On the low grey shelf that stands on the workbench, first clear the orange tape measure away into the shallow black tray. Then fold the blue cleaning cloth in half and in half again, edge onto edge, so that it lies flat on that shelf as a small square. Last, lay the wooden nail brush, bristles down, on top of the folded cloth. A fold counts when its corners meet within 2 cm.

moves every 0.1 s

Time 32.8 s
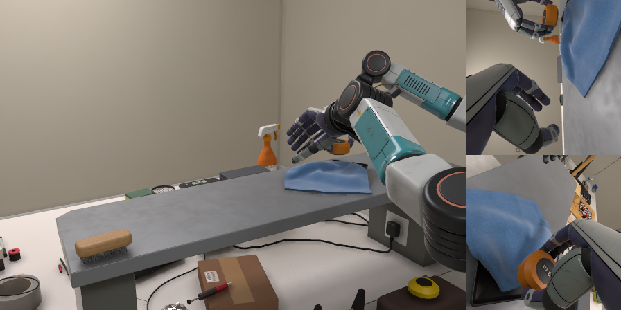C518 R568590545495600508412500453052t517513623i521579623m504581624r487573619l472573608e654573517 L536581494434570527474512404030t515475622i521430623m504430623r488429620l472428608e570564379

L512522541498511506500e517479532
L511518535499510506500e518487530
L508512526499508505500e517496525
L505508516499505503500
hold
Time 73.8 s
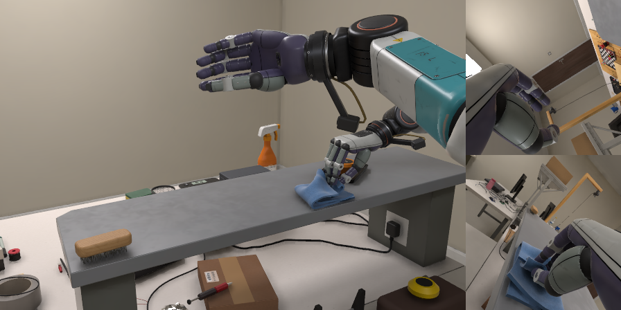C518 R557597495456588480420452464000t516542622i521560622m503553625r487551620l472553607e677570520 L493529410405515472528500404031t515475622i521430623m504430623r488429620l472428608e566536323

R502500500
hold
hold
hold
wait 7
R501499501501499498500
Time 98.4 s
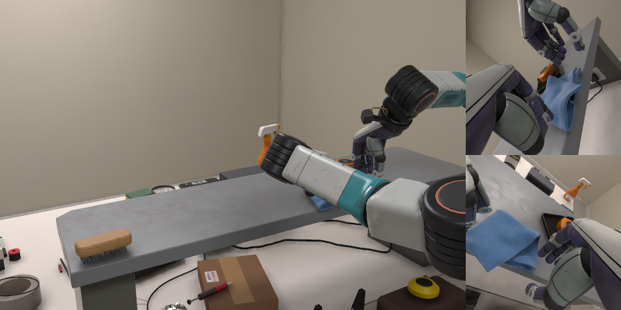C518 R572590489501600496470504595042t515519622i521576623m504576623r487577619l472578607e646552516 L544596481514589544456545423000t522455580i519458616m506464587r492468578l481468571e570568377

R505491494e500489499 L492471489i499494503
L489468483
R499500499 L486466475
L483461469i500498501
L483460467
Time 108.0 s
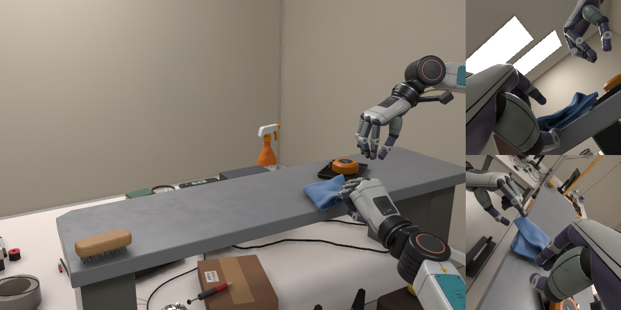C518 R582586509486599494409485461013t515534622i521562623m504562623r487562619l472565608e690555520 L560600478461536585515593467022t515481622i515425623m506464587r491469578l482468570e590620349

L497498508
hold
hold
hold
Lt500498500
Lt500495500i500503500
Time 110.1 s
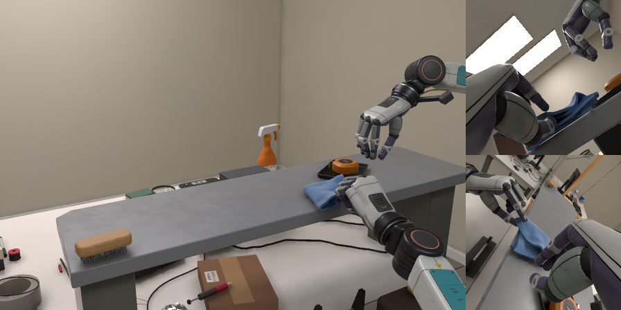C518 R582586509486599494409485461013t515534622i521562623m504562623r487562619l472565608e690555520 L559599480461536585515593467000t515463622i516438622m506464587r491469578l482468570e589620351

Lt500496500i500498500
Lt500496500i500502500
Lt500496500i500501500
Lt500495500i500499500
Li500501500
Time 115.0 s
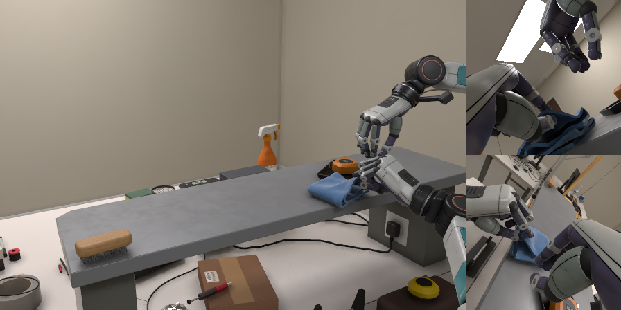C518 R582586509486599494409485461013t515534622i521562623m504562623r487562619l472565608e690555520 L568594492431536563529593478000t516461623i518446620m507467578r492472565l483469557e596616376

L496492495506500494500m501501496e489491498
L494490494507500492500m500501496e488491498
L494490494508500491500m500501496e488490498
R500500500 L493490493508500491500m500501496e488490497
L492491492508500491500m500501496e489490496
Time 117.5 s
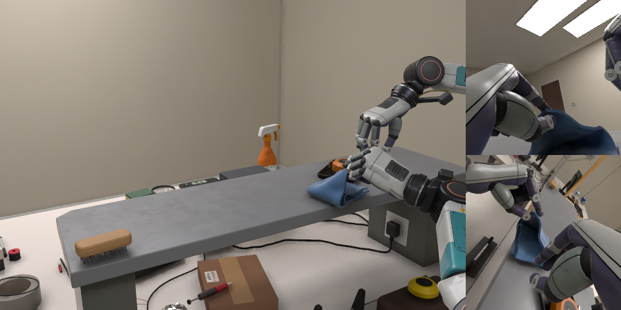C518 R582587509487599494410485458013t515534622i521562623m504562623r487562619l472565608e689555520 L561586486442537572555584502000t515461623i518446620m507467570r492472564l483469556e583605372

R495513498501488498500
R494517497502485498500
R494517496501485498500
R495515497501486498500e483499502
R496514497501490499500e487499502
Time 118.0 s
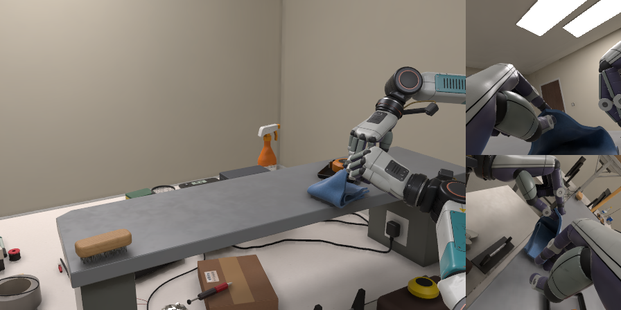C518 R579595508492599493424489436013t515534622i521562623m504562623r487562619l472565608e680556521 L561586486442537573555584502000t515461623i518446620m507467570r492472564l483469556e583605372

R496513497501495500500e492500501
R497513497500498500500
R497512496500499500500
R496508495
R496503495
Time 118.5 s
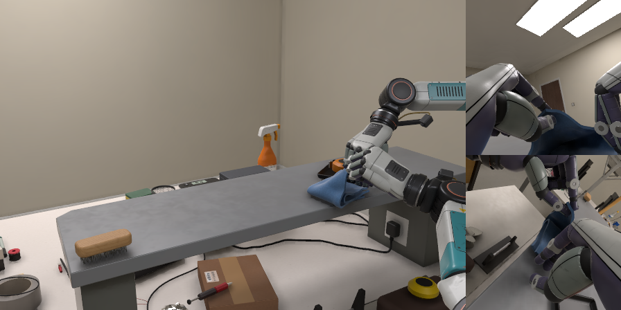C518 R577602506492599493426490433013t515534622i521562623m504562623r487562619l472565608e677557521 L561586486442537573555584502000t515461623i518446620m507467570r492472564l483469556e583605373

R497499495
R497498495
R496497495
R496498494
hold
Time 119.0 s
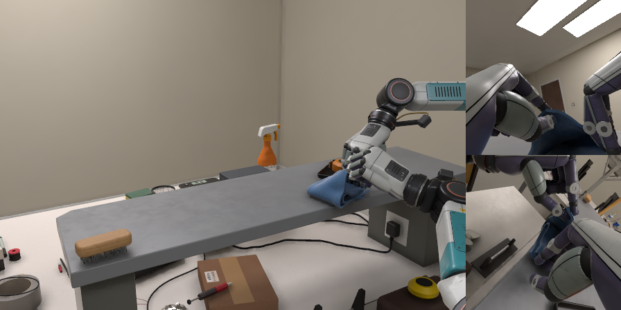C518 R575601503492599493426490433013t515534622i521562623m504562623r487562619l472565608e675557521 L561586486442537573555584502000t515461623i518446620m507467570r492472564l483469556e583605372

R499499498
R500499500
hold
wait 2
R504499502
R507499505
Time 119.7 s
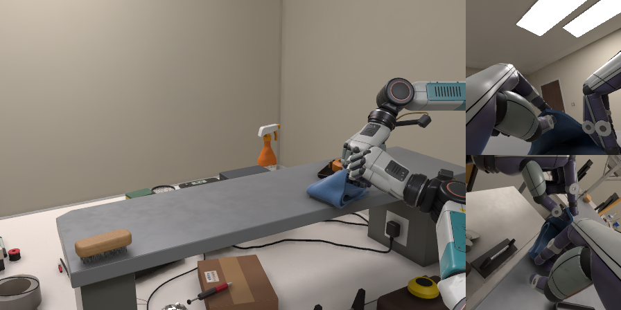C518 R575601503492599493426490434013t515534622i521562623m504562623r487562619l472565608e675556521 L561586486442537573555584502000t515461623i518446620m507467570r492472564l483469556e583605372

R508498507
R507496507
R507491508 L502500501499500501500e498496501
R508487510 L503501502497500503500e495491503
R508486510 L505503504495500505500e493487504
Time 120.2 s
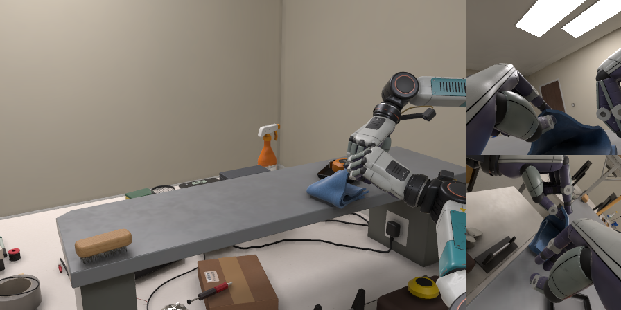C518 R579597508492599493426490434013t515534622i521562623m504562623r487562619l472565608e679556521 L561587487441537572553585500000t515461623i518446620m507467570r492472564l483469556e582603373

R507488508 L506504506494500506500e495489506
R504492505 L508505507493500508500e498493506
L509507507492500509500e500495506
R501499500 L508508506491500509500e501497505
L508507505491500509500e503502504
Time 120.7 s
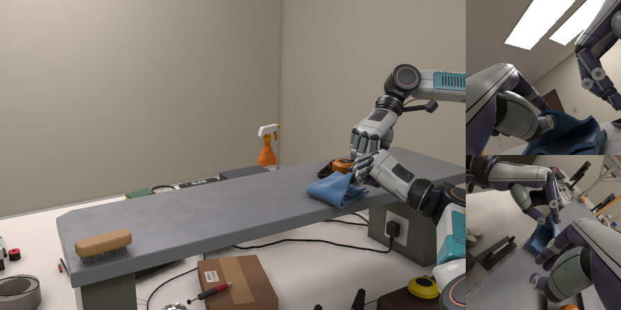C518 R581594510492599493426490433013t515534622i521562623m504562623r487562619l472565608e680555521 L565590490435537566540591488000t516461623i518446620m507467570r492472564l483469556e581599376

R501500499 L507508505492500508500
R500500500 L505508506494500507500
L504507504495501506500
L504507502495501505500
L502506501
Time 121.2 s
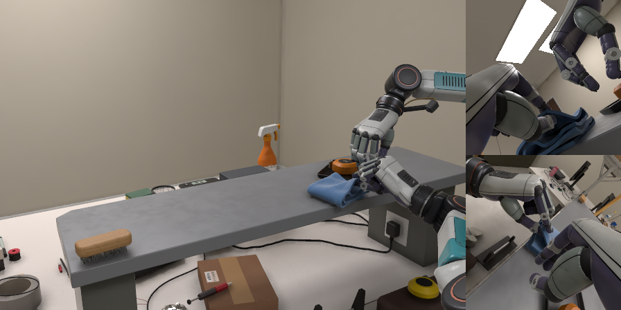C518 R581594510492599493426490434013t515534622i521562623m504562623r487562619l472565608e680556521 L567595492431536562528593476000t516461623i518446620m507467570r492472564l483469556e582600377

L501504501
hold
hold
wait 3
L501499499
hold
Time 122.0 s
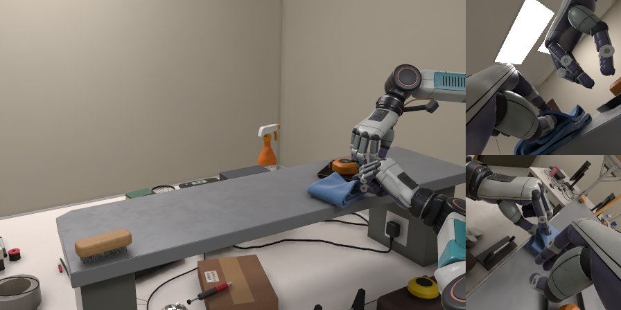C518 R581594510492599493426490434013t515534622i521562623m504562623r487562619l472565608e680556521 L568596493431536562527593476000t516461623i518446620m507467570r492472564l483469556e582600378

hold
L500500500
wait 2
L501499500t500485494i501510496m500500501l500500501
L500498500t500492497i500504499m500500505r500500503l501501504
L500497500t499502498i499495501m500500510r499498509l500500508
L500497500t500507499i499491502m500497514l499499510
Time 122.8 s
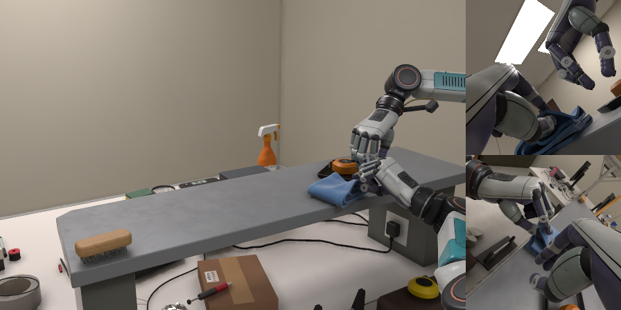C518 R581594510492599493426490434013t515534622i521562623m504562623r487562619l472565608e680556521 L568595493431537562527593476000t515462622i517444621m507467577r492471570l483470562e582600378

L500497500t500507499i499490502
L500497500i499494501r500499503
L504498498t500502500m499498503r500499503l500499502
L508499496r500499503l500499502
L510500495500499500500i500501500l500499502
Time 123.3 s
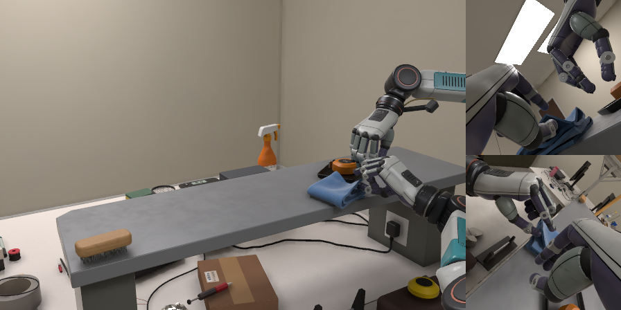C518 R581594510492599493426490434013t515534622i521562623m504562623r487562619l472565608e680556521 L570594492430537562527593476004t515468622i515436622m506463586r491469577l482468568e582600377

L510500495m500500501r500500502l501500503
L511499495e500501499
L512498494e499500499
L513497494
R499500500 L514495493500500500500
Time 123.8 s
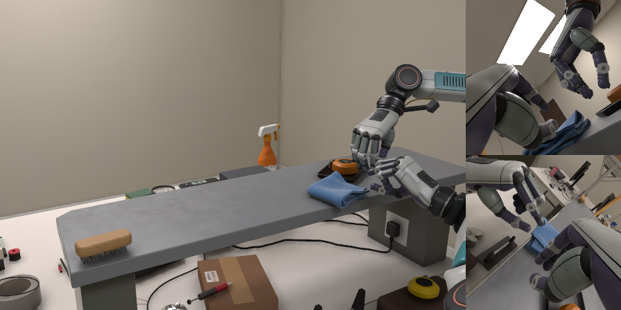C518 R581594510492599493426490434013t515534622i521562623m504562623r487562619l472565608e680556521 L577594489430537562527593476003t515468622i516437622m506464587r492469579l482468570e583601377

R499499500 L519491491
L523488489e505508499
L522488490e509513499
R501500499 L517490492e508510500
R501500500 L510494496
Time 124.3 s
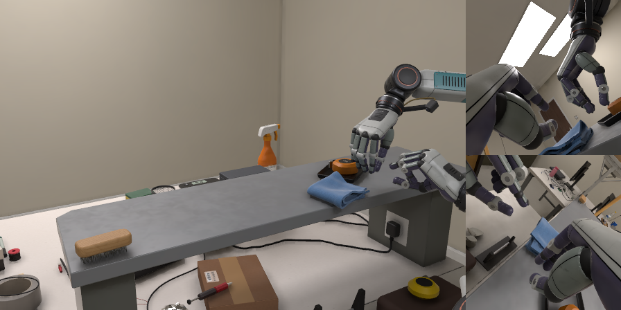C518 R581594510492599493426490433013t515534622i521562623m504562623r487562619l472565608e680556521 L587588484430537562527593476003t515468622i516437622m506464587r492469579l482468570e586606377

R501500500
hold
hold
R493494494504500498500t500498500i500501500m500501500r500502500l500501500
R484489487507499497500t500495500i500505500m500505500r500505500l500504500
R474489479507498497500t500494500i500506500m500506500r500506500l500505500
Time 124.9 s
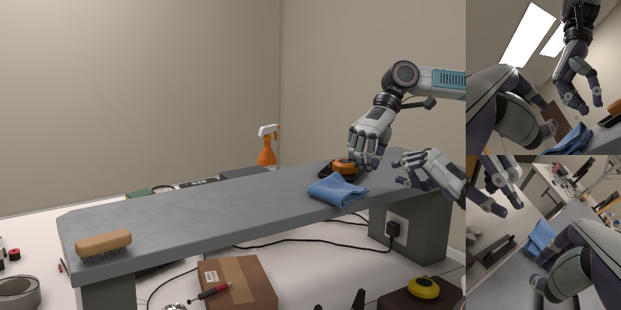C518 R578592508495600498426495433016t515532622i521563623m504564623r487564620l472566608e676555521 L587588484430536562527593476003t515468622i516437622m506464587r492469579l482468570e586606377

R468492475506499498500 L499500499
R467497474e466492497 Le500500499
R468501476
R475504481t500499500
R484509487
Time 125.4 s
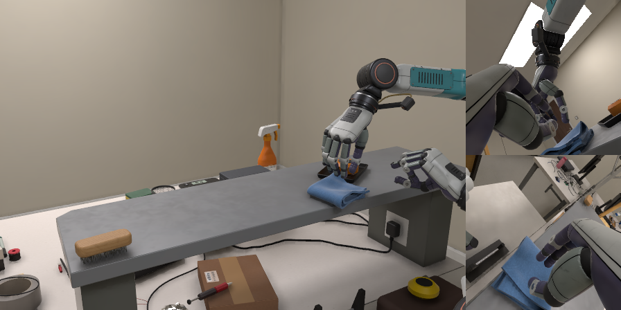C518 R562591495497600504427500432025t515528622i521568623m504568623r487568620l472570608e659552519 L587588484430536562527593476003t515468622i516437622m506464587r492469579l482468570e586606377

R492512494
R498515497
R500515499
R500514500
R500509500
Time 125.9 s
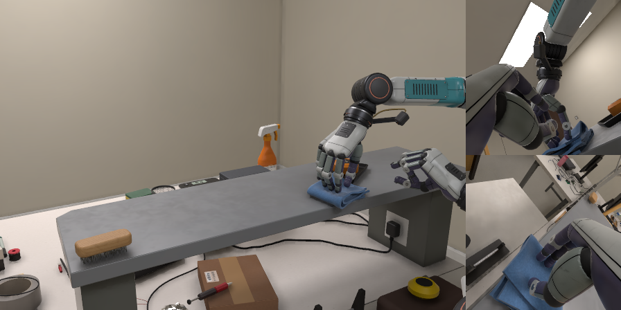C518 R559599494497600504427500432026t515527622i521568623m504568623r487568620l472570608e657555519 L587588484430536562527593476003t515468622i516437622m506464587r492469579l482468570e586606377

hold
hold
hold
L496500498
R500500500 L491500497
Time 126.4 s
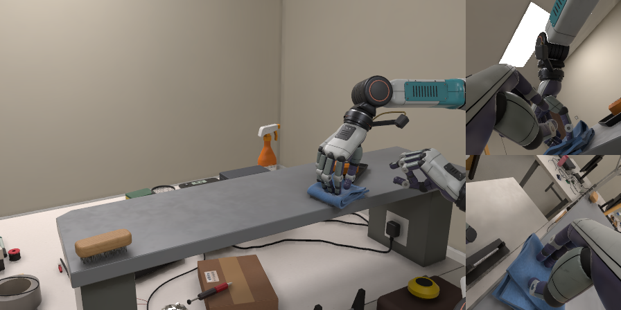C518 R559600494496600504427500432026t515527622i521568623m504568623r487568620l472570608e657555519 L585588484430536562527593476003t515468622i516437622m506464587r492469579l482468570e586606376

R495500498 L485499495
R488501497i500500501 L482499494
R481501496 L478500492
R476500494 L475499492e488494485
R472500493 L473499491e487492485
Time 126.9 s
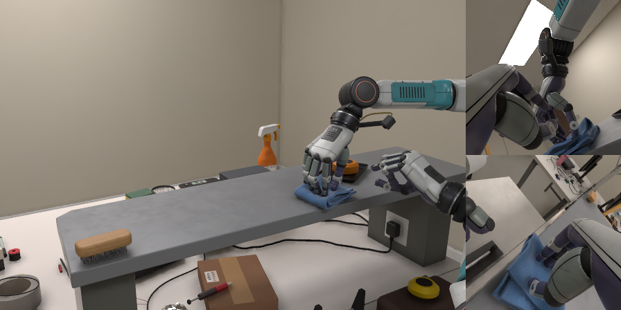C518 R550600492497600503427500432025t515527622i521567623m504568623r487568620l472570608e649555517 L574588480430536562527593476003t515468622i516437622m506464587r492469579l482468570e581604369

R469500493e469497489 L473500491e489494484
R467500493e468496487 L474500491e491495484
R467500493t499499500 L474499491e491494485
R468500493i500501499 L473499491e492494485
R468500493i500502499m500501500 L473500492e493494486
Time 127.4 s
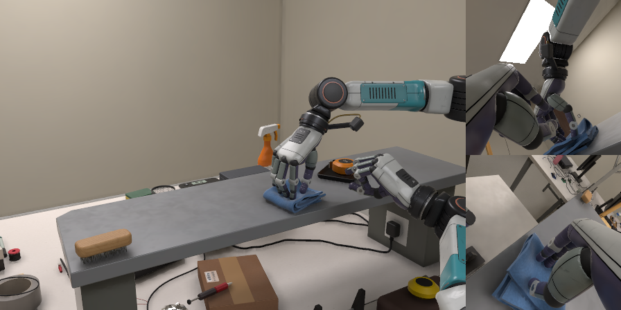C518 R532600488497600503427500432026t515527622i521567623m504568623r487568620l472570608e632554509 L559588475430536562527593476003t515468622i516437622m506464587r492469579l482468570e576601361

R468500493i500502499 L475500492e493494487
R471501493i500502498 L477499492e494495488
R476500494 L481499493e495496490
R482499496 L485500495e496496492
R490500498t501504499i500503501m500499500r500497500l501498500 L492500497
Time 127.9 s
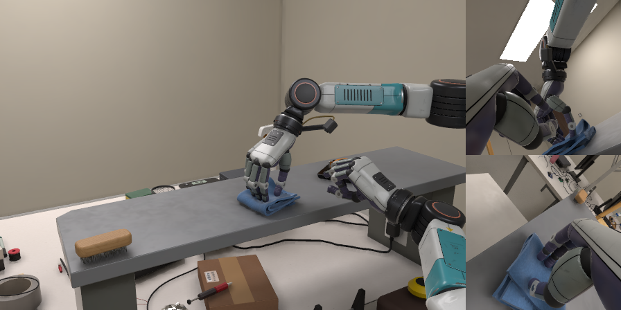C518 R519600485497600503427500432027t514527622i521569621m504568623r487568620l472570608e617554499 L548588472430536562527593476003t515468622i516437622m506464587r492469579l482468570e573598355

R497498500t501509498i500500501m500498500l501497500
R500489500t502512496i500497500m500497499
R500479500t501510497i500496500
R500477500t500505499r500499500l500499500
R501479500t499489503i500501501m500503501r500503500l500503500
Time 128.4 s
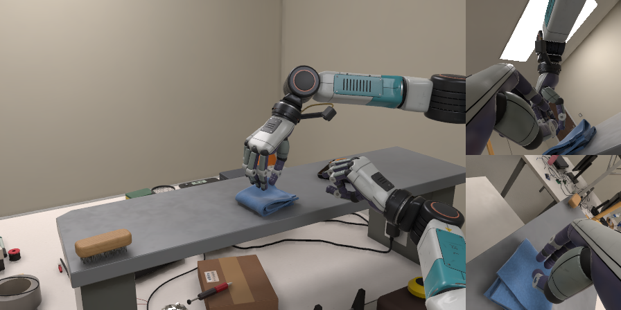C518 R518592485497600504427500432012t516539619i521566622m504565622r487565619l473567608e616552497 L548588472430536562527593476003t515468622i516437622m506464587r492469579l482468570e573598354

R501487500
hold
hold
hold
Rt500493502i500510500m500504500r500501500
Rt499475504i500532496m500520500r500511501l499505500
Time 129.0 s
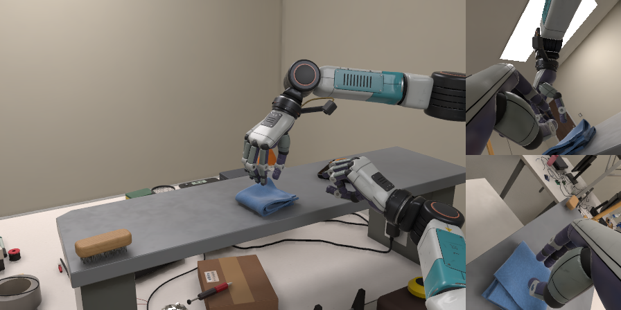C518 R518590485497600504427500432029t515526622i521570623m504569623r487569620l473570608e616550497 L548588472430536562527593476003t515468622i516437622m506464587r492469579l482468570e573598354

Rt499453496i500551484m500544492r500532498l497518497
Rt500446483i500550477m500554483r500550488l495537486
Rt501461481i500529482m500539484r501545484l495545473
Rt499480485r501529485l498534473
Rt500491492i500504495m500508494
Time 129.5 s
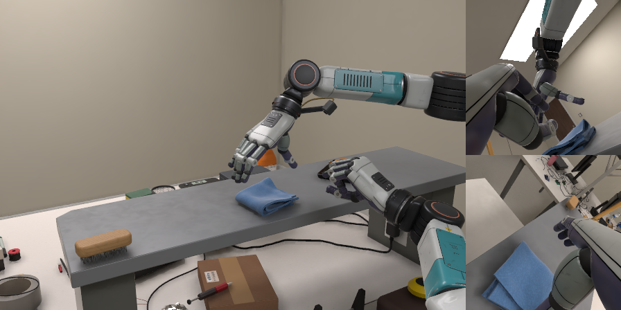C518 R518590485497600504427500432093t515466609i521628602m504627607r488624606l467618585e616550497 L548588472430536562527593476003t515468622i516437622m506464587r492469579l482468570e573598354

Ri500503497m500505495r500509493l501506492
Rt501499499l501502498
R502501498t500502500i500497503m500495504r500498503l501499502
R504504495499500502500t500506503i500492507m500491509r500491508l502496506
R505507495499500503500t500509506i500490509m500489510r500488510l502494508
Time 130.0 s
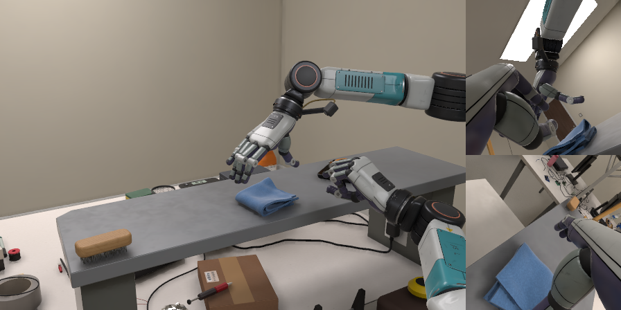C518 R519591484495600503427499432093t515465607i521627602m504627608r488627604l469622580e617551498 L548588471430536562527593476003t515468622i516437622m506464587r492469579l482468570e573598354

R507508495499500504500t500509508i500489509m500489508r500488509l502492509
R507507493498500504500t500512508i500489508m500494504r500494504l502491509
R506507492498500503500i500495504m500495504r500495504l501496504
R504506494499500503500t500503502i500496503m500496503r500497502l501496503
R503503497l500497502
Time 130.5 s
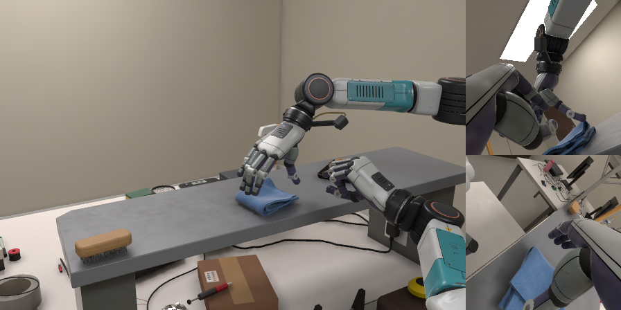C518 R522595481489599501427493432093t515479617i521614613m504615617r488615614l471612590e623554504 L548588472430536562527593476003t515468622i516437622m506464587r492469579l482468570e573598354

R501500498t500499499
Rt500501499l500499501 L500499499
Rt500502500
Rt500504501i500497501m500499500
R501499500t500500501i500499500m500501500
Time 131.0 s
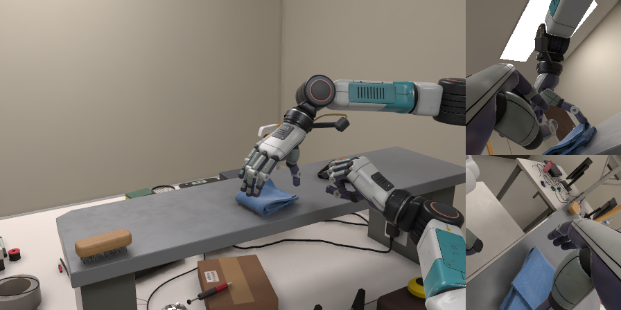C518 R522595480489599501427492432093t515481617i521612614m504613618r488614614l472610592e623555504 L548588472430536562527593476003t515468622i516437622m506464587r492469579l482468570e573598354

Rt500501500i500499500m501500500
Ri500501500m500501500
R501499500t500501500
hold
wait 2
R501504500500500499500
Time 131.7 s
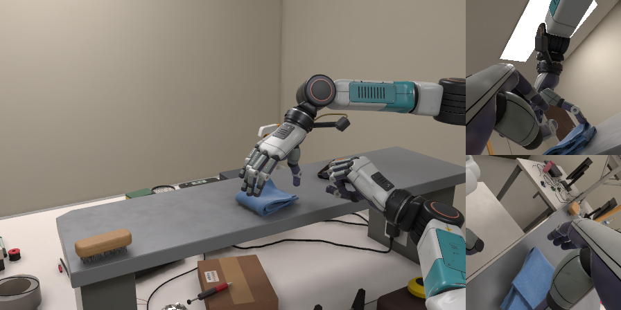C518 R522595480489599501427492432093t515482617i521612614m504614618r488614614l472610592e623555504 L548588472430536562527593476003t515468622i516437622m506464587r492469579l482468570e573598354

R501508500
R500511500501500499500
R500511500501500499500e499500499
R501511500501500499500
R501509501501500499500
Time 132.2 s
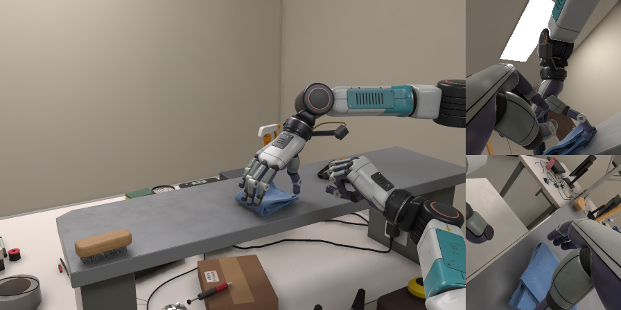C518 R522601481491600502427494432093t515482617i521612614m504614618r488614614l472610592e623556504 L548588472430536562527593476003t515468622i516437622m506464587r492469579l482468570e573598354

R501506500
R500502500
hold
hold
hold
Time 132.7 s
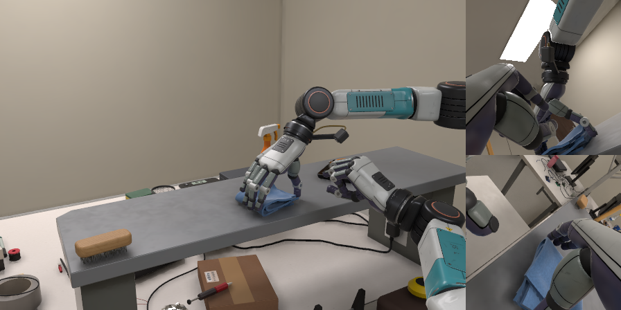C518 R523602481491600502427495432093t515482617i521612614m504614618r488614614l472610592e623556503 L549588472430536562527593476003t515468622i516437622m506464587r492469579l482468570e573598354

L499500500
R500498500500500501500t500503502i500496502m500496502r500497502l500496503
R502496501499500502500t500506504i500493504m500493504r500493504l500493505
R504495503498500503500t500509504i500491505m500490504r500490505l500491506
R504496503497500503500t500504502i500497502m500501500r500494503l500496503
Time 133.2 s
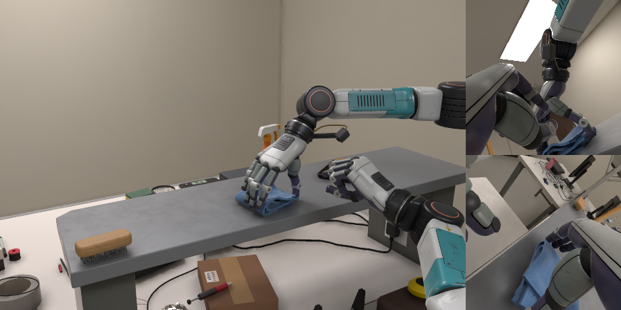C518 R523601481489599501427492432093t515487620i521606618m504607621r488608618l472603597e624557504 L548588472430536562527593476003t515468622i516437622m506464587r492469579l482468570e573598355

R504496503497500503500t500503500i500499500m500500499r500496502l500498502
R504496502497500503500t500496498i500498500m500499501r499500500
R504497502497500502500t500499500i500496501m500496502r499497500l500498501
R503498502498500502500t500501501i500498501m500497502
Rt500503502m500496501r500498500 L500500499
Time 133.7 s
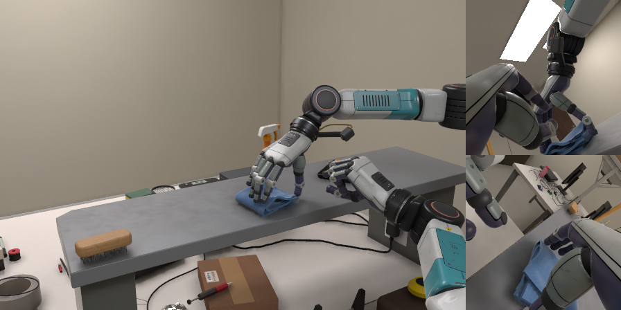C518 R524600482484599496428485432093t515488621i521602619m504605622r487603619l472600599e628558507 L548588472430536562527593476003t515468622i516437622m506464587r492469579l482468570e573598355

Rt500504501
Rt501500500i500502499m500499500r500499500
Rt500505501i501500500m500499500r500497500l500498501
Rt500502500i500501500r501500500l500503498
Ri500498501r500501500l500501500
R500499500499500499500i500501500r500501500 L497500500500499500500
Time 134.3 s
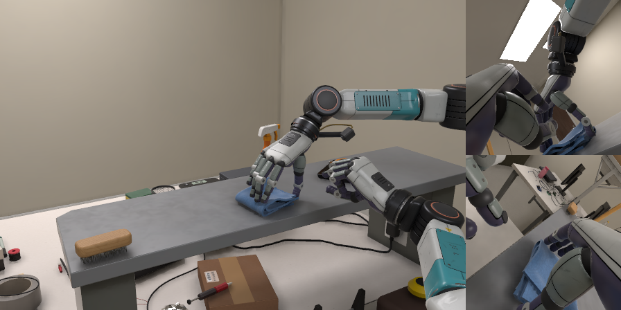C518 R524600483484599496428485432093t515493622i521603619m504602623r488602619l471601599e628558507 L548588472430536562527593476003t515468622i516437622m506464587r492469579l482468570e573598354

R500499500497500498500t500506501i500499500m500497500r500496500l500496502 L486503499499498499500
R500499500495499497500t500501500i500498500m500499500r500501500l500499501 L475507499498496497500
R499499501494498495500t500499500i500498501r500501500 L467509498497494496500e497494502
R499499501493499494500m500501500 L466509498496494496500e496492503
R499499501492499494500 L472510500497496496500e498495504
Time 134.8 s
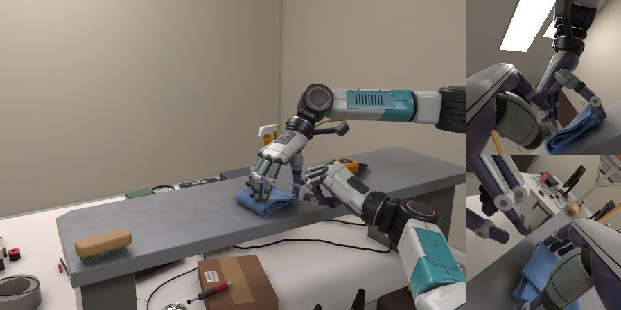C518 R524599483491599486428484433092t515494622i521601620m504601623r487602619l471600600e624559505 L534592471428543554534590474003t515468622i516437622m506464587r492469579l482468570e572596355

R500500501493499494500 L481511502498497497500
R500500501494499495500 L487511504
R500499501495499497500 L492510505
R500499500 L497505503
hold
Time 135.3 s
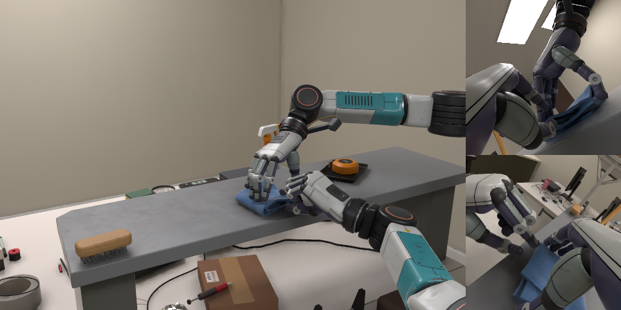C518 R524599483499597476428482433092t515494622i521601620m504601623r487602619l471600600e620561501 L527598473427545552537589474003t515468622i516437622m506464587r492469579l482468570e573597358

hold
hold
R500500500500500499500 L498501501501500501500
L495502502501500502500
L494502503501500502500
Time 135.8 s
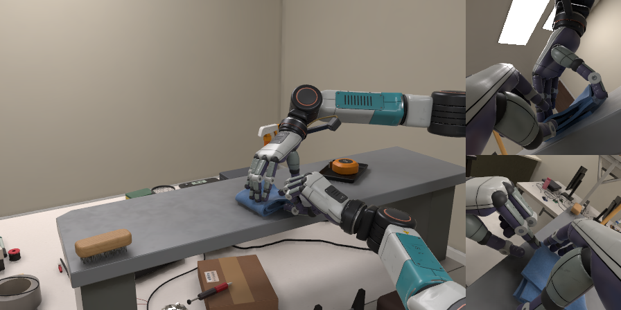C518 R524599483499597476427483433092t515494622i521601620m504601623r487602619l471600600e619561500 L526598473427544552536590474003t515468622i516437622m506464587r492469579l482468570e573597359

L494500504
L495499504
L496499503
L497499502
L498498502
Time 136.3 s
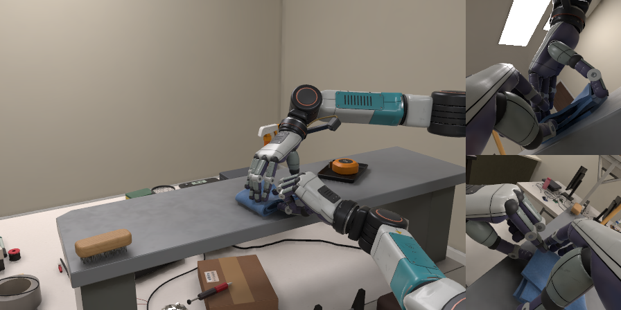C518 R524599483499597476427483433092t515494622i521601620m504601623r487602619l471600600e619560500 L523598475426543552535590475003t515468622i516437622m506464587r492469579l482468570e573597361

L499497502500500499500
L499496502499500498500
L498495502498500498500
L498494503498500497500
L498493504498500497500
